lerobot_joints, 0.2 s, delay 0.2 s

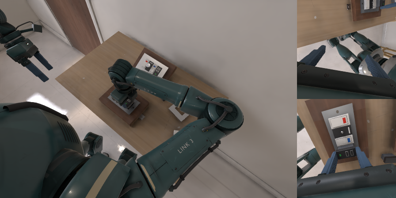R joints 86 35 -93 123 -95 88 12, 349 -93 91, 1 0 -100, 97 -25 1, 49. L joints 84 83 -76 131 -59 82 -170, 290 230 189, -14 -48 -87, -57 -68 47, 110. Torso joints 396. Base. Camera 139 -267 647, 41 16 -90, 40 -92 2
{"right_j1.pos": 86.4, "right_j2.pos": 35.2, "right_j3.pos": -92.8, "right_j4.pos": 122.5, "right_j5.pos": -95.4, "right_j6.pos": 87.6, "right_j7.pos": 12.2, "right_grip.pos": 44, "left_j1.pos": 84.2, "left_j2.pos": 83.5, "left_j3.pos": -75.5, "left_j4.pos": 130.8, "left_j5.pos": -59.1, "left_j6.pos": 81.6, "left_j7.pos": -170.2, "left_grip.pos": 100, "t1.pos": 396.4, "forward.pos": 0.0, "left.pos": 0.0, "turn_left.pos": 0.0}

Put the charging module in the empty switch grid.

{"right_j1.pos": 85.9, "right_j2.pos": 35.2, "right_j3.pos": -93.2, "right_j4.pos": 122.4, "right_j5.pos": -96.2, "right_j6.pos": 87.2, "right_j7.pos": 12.2, "right_grip.pos": 36, "left_j1.pos": 84.2, "left_j2.pos": 83.5, "left_j3.pos": -75.5, "left_j4.pos": 130.8, "left_j5.pos": -59.1, "left_j6.pos": 81.6, "left_j7.pos": -170.2, "left_grip.pos": 100, "t1.pos": 396.4, "forward.pos": -0.1, "left.pos": 0.0, "turn_left.pos": 0.0}
